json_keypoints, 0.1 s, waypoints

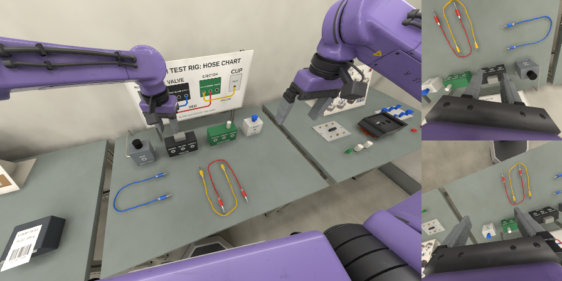R 382 -305 434, 0 0 -100, 0 100 0, 94. L 490 69 345, 5 -2 -100, 25 97 0, 40. Base. Head -10 50. Camera 125 -14 696, 63 -11 -77, -18 -98 0
{"right": {"points": [381.6, -305.6, 554.3, 381.8, -362.4, 434.2, 381.6, -248.4, 434.4]}, "left": {"points": [483.9, 71.0, 464.4, 497.7, 97.9, 344.5, 482.6, 40.2, 344.7]}, "base": [0.0, 0.0, 0.000], "head": [-0.179, 0.880]}

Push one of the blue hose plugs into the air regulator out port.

{"right": {"points": [381.9, -305.6, 554.1, 382.1, -362.4, 434.1, 382.0, -248.4, 434.2]}, "left": {"points": [479.3, 100.0, 404.7, 505.4, 119.2, 285.4, 476.5, 66.9, 285.6]}, "base": [0.7, 0.0, 0.000], "head": [-0.187, 0.863]}
